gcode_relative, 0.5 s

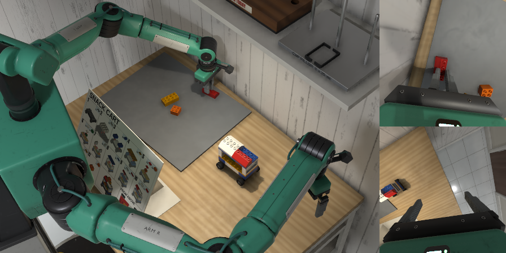R 655 -412 321, 0 0 -100, 0 -100 0, 110. L 704 304 44, -1 0 -100, -89 -45 0, 14. Base. Camera 116 -1002 1580, 22 59 -78, 90 -42 -6

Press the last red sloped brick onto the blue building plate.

T2 G91 G1 X0.2 Y-0.7 Z-2.8 A0.0 B0.0 C0.0 S0.2
